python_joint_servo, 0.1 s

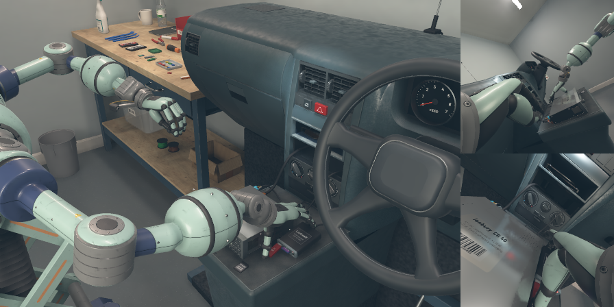R joints 65 80 -76 91 73 -32 16, 583 -516 16, 18 0 -98, 98 4 17, 96, tips 2 -26 115, 29 139 100, 0 123 120, -19 123 116. L joints 97 30 -102 106 -117 6 -150, 520 -115 175, 19 -59 -79, -24 75 -61, 0, tips 14 -45 123, 22 -52 126, 4 -50 125, -12 -51 122. Torso joints 306. Camera 0 -1102 713, 51 71 -49, 80 -60 -2
right.servo_j([1.128, 1.393, -1.330, 1.581, 1.277, -0.558, 0.277])
right.gripper.move(0.096)
right.move_thumb(0.002, -0.026, 0.115)
right.move_index(0.029, 0.139, 0.100)
right.move_middle(0.000, 0.123, 0.120)
right.move_ring(-0.019, 0.123, 0.116)
left.servo_j([1.693, 0.522, -1.778, 1.853, -2.038, 0.105, -2.617])
left.gripper.move(0.000)
left.move_thumb(0.014, -0.045, 0.123)
left.move_index(0.022, -0.052, 0.126)
left.move_middle(0.004, -0.050, 0.125)
left.move_ring(-0.012, -0.051, 0.122)
torso.move(0.306)

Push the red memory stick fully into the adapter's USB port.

right.servo_j([1.116, 1.395, -1.335, 1.582, 1.267, -0.529, 0.291])
right.move_thumb(-0.004, -0.013, 0.119)
right.move_index(0.028, 0.139, 0.100)
right.move_middle(0.004, 0.109, 0.124)
right.move_ring(-0.019, 0.112, 0.121)
left.servo_j([1.692, 0.520, -1.776, 1.852, -2.038, 0.106, -2.617])
left.move_thumb(0.015, -0.048, 0.121)
left.move_index(0.020, -0.046, 0.124)
left.move_middle(0.004, -0.048, 0.124)
